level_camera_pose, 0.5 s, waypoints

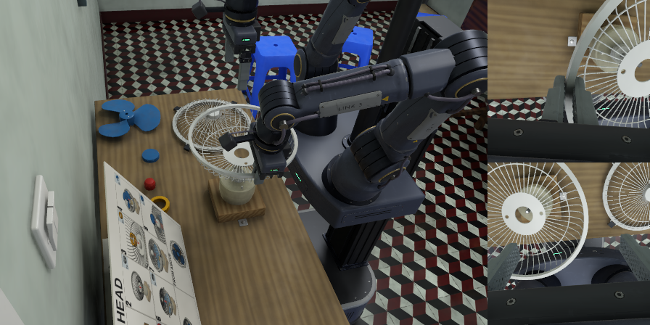R 26 515 830, 0 100 0, -27 0 96, 110. L 87 643 618, -5 98 17, -24 -18 95, 8. Base. Camera 1678, 6 70 71, 100 -9 0
R506629457500600500473500596110 L522661405495598517476482595008 B500500500

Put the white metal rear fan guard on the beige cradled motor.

R506629458500600500473500596110 L521671405495598518477481595000
